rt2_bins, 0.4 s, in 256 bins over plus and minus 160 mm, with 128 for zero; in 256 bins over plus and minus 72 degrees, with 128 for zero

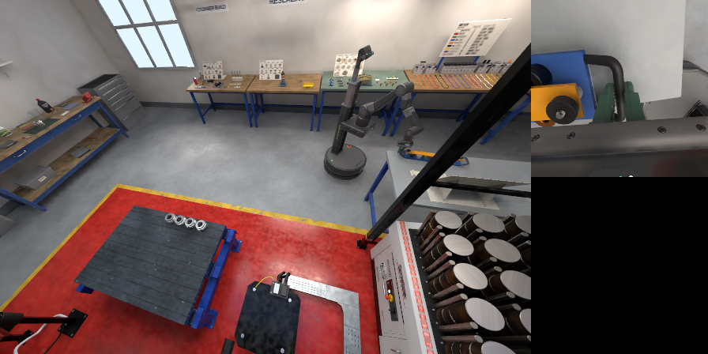R 575 -231 37, 1 0 -100, -87 -49 -1, 12. Base. Camera 796 -1906 1317, -54 34 -77, 64 76 -11

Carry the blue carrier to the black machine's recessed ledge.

0 129 129 126 128 128 130 255 128 128 128
